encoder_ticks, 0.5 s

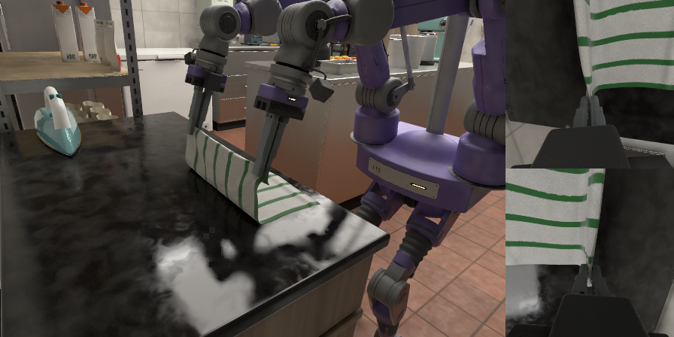R joints 2 25 93 1 63 -93, 606 -199 908, 29 0 -96, 96 0 29, 6. L joints -12 27 91 -6 64 -77, 605 58 909, 29 0 -96, -96 0 -29, 3. Torso joints 230. Camera 918 451 1140, -55 -73 -42, -81 58 4
2075,2334,3104,2064,2765,995,6,1913,2357,3089,1982,2773,1172,3,230

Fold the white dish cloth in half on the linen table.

2074,2315,3120,2058,2804,998,5,1908,2335,3111,1988,2808,1174,4,230
